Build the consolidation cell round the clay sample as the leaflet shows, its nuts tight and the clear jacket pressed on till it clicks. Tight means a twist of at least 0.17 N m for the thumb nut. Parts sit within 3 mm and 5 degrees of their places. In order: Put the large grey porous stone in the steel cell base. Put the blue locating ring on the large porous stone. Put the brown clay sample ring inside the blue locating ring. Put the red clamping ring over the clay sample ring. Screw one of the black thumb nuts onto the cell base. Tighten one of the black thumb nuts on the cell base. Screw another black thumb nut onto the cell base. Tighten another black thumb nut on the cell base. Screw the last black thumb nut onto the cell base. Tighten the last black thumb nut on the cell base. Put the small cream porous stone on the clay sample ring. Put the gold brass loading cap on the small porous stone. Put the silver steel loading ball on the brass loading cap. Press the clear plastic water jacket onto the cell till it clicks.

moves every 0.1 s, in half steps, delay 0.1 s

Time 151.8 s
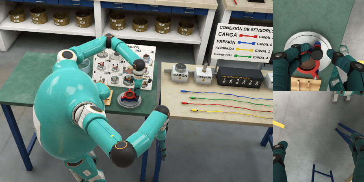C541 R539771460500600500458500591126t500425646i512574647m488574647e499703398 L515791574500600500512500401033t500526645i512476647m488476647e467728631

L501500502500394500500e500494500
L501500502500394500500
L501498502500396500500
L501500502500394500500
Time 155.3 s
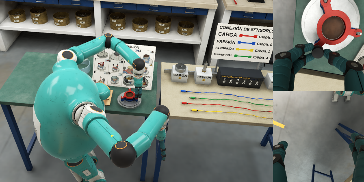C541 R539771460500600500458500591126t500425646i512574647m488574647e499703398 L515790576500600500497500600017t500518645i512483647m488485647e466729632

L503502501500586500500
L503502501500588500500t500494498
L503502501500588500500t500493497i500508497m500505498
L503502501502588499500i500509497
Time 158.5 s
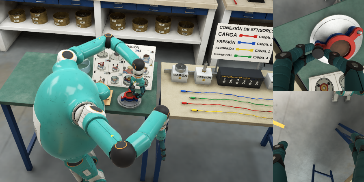C541 R538771460500600500458500591126t500425646i512574647m488574647e499703397 L515791576500600500413500549016t500518645i512484647m488486646e466729632

Lt500492497i500506498m500504499
Lt500493498m500503499
Lt500492497m500504499
L499502498500480500500t500495499i500504499m500502499
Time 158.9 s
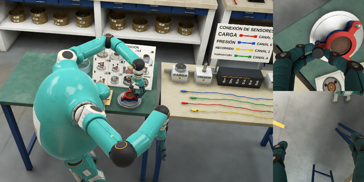C541 R538771460500600500458500591126t500425646i512574647m488574647e499703398 L515791576500600500418500557016t500518645i512484647m488486646e466729632

L499502498500440500500t500499500i500501500m500501500
L498502497500408500500t500501500i500499500m500499500
L498502497500396500500t500503500i500497500m500497500
L499502496500394500500t500504500i500496500m500496500
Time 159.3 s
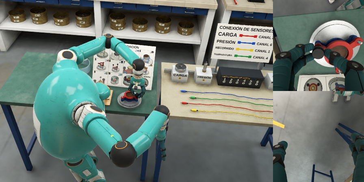C541 R539771460500600500458500591126t500425646i512574647m488574647e499703398 L515791575500600500401500511019t500520646i512483647m488484647e466729632

L501502497500394500500t500507500i500492500m500492500
L501500497500396500500t500505500i500494500m500492500
L502500499500396500500
L502500499500394500500m500497500
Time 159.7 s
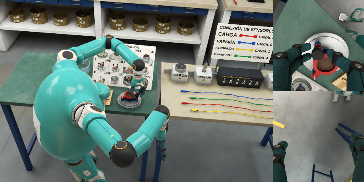C541 R539771460500600500458500591126t500425646i512574647m488574647e499703397 L515791575500600500422500437032t500526646i512476647m488477647e467730632

L502500499500394500500e500496500
L503500501499394498500
L501500502500396500500
L501502502500396500500
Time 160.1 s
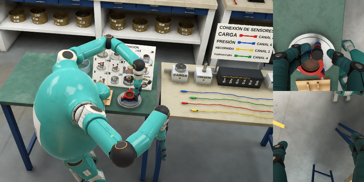C541 R539771460500600500458500591126t500425646i512574647m488574647e499703397 L515791575500600500491500400034t500526646i512476647m488475647e467730631

L503500501500394500500
L503498501500394500500
L503498501500396500500
L501500502500396500500
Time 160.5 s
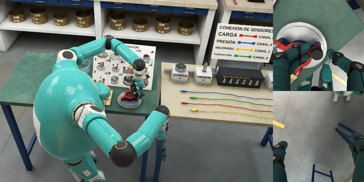C541 R539771460500600500458500591126t500425646i512574647m488574647e499703398 L516791575500600500564500423034t500526646i512476647m488475647e467731631

L501502502500394500500
L501502502500394500500
L501500502500396500500
L499500503501396502500
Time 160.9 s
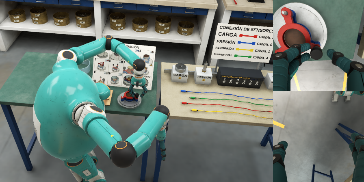C541 R539771460500600500458500591126t500425646i512574647m488574647e499703397 L516791575500600499600500492034t500526646i512476647m488475647e466732632

L498500501501396502500e500496500
L498500501500396500500
L499498503500394500500
L497500502500394500500
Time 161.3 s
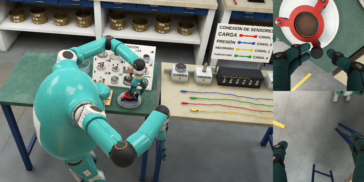C541 R539771460500600500458500591126t500425646i512574647m488574647e499703397 L516791576500600500576500565034t500526646i512476647m488475647e466732632

L498500501500396500500
L498500501500396500500
L498500501500394500500
L497500499500414500500
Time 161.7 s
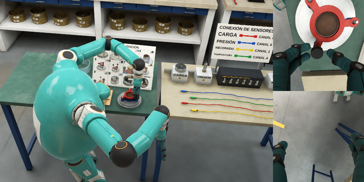C541 R539771460500600500458500591126t500425646i512574647m488574647e499703397 L515791576500600500507500600034t500526646i512476647m488475647e466733632

L500500500500456500500
hold
hold
hold
